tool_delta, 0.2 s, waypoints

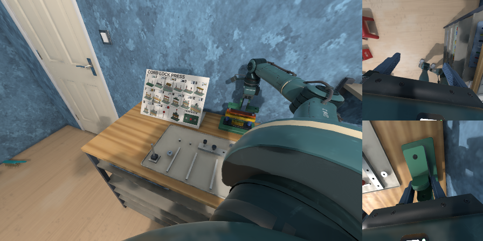R 337 381 611, 0 100 0, 38 0 93, 40. L -448 280 -38, -14 99 11, 62 0 79, 110. Base. Head -42 38. Camera 1356, 0 62 79, 100 0 0

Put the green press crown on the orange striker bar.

R500500497500500500460 L500499500500500500500 B500500500 E500500
